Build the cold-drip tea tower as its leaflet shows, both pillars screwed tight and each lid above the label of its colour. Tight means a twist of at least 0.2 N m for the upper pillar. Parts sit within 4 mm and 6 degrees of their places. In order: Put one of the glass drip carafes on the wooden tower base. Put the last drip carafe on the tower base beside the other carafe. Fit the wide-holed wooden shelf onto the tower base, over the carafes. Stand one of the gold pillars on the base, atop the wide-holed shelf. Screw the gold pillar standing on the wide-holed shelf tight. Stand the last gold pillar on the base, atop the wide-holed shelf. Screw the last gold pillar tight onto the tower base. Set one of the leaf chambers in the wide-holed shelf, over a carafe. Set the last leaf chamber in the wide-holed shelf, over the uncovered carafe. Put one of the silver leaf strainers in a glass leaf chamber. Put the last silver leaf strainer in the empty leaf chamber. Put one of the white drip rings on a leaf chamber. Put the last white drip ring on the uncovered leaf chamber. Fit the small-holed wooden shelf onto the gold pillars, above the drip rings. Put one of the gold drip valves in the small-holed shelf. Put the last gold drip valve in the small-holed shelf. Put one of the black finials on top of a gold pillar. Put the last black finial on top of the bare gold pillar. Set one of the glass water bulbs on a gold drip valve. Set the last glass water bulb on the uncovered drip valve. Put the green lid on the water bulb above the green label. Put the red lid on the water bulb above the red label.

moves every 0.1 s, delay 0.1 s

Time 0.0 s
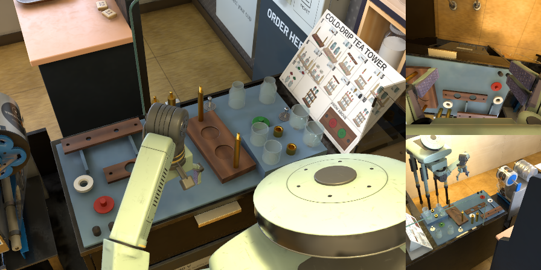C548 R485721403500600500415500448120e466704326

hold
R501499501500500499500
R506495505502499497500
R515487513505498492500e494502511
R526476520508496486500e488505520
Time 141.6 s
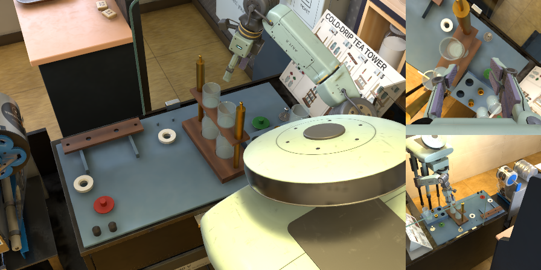C548 R528708503478597512549500587063e592695438

R545506525499491498500
R532514525499491498500
R514522525500492497500e493505509
R495529523500492497500e490502509
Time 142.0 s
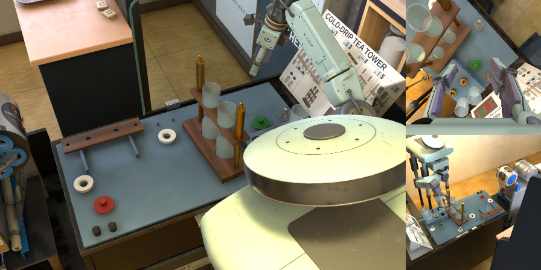C548 R545711513479597508538501592063e593697439

R479533521500491497500e485504514
R466536519500490497500
R460538518500489498500
R458538517500489498500
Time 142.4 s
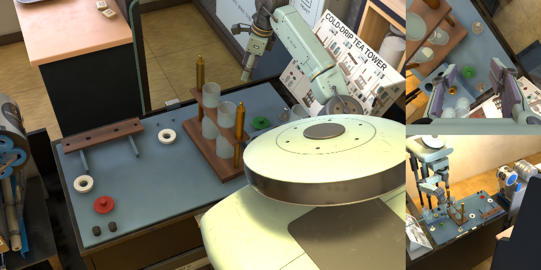C548 R536725521482598504526501597063e588700445

R459539516500489498500
R459538516501489498500
R461539515501490498500
R464541514501492498500
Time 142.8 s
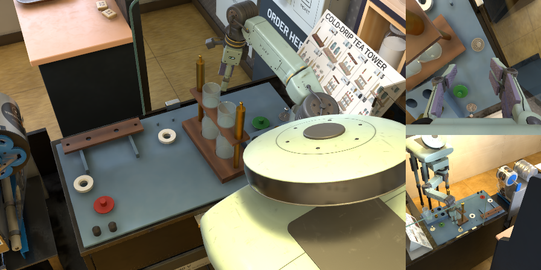C548 R519741528484599501510501600063e576707454

R473538511501495498500
R485529506501497499500
R495517502
R499507501
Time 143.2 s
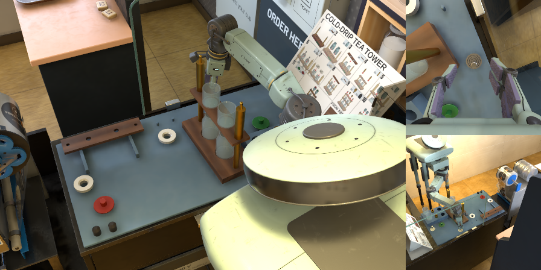C548 R510755532487599500502500600063e568713459

hold
hold
hold
R500503500500500500475
R500506500
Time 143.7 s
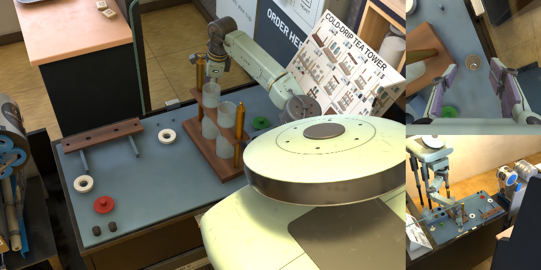C548 R510756533486599501503500600063e568714459

R500510500
R500511500
R500511499
R500510499
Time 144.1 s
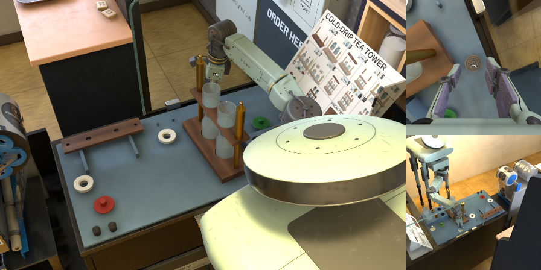C548 R510760533486599501503500600043e568716459

R500506500
R499502500500500501500
hold
hold
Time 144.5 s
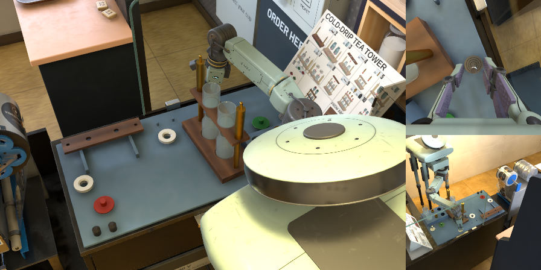C548 R509762532486599500503500600038e569717459

R500500500500500500469
hold
hold
hold
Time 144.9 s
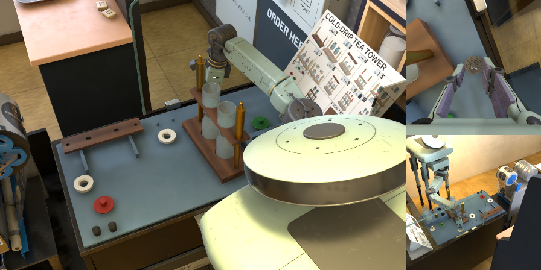C548 R509762532486599500503500600030e569718459

hold
hold
hold
hold
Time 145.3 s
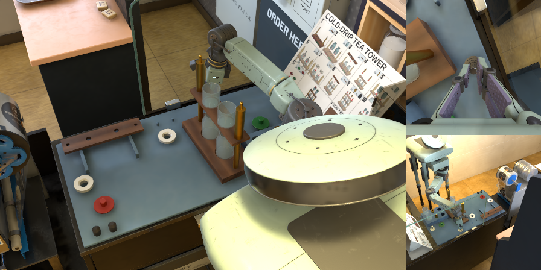C548 R509762532486599501503500600013e569718459

R500498500
R501492500
R503483498
R511472490500502500500
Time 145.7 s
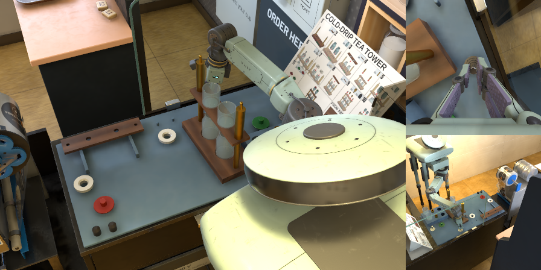C548 R509761532486599500503500600013e569717459

R520464482500504500500
R527458477500507500500
R530459474499509500500
R530460473499510500500
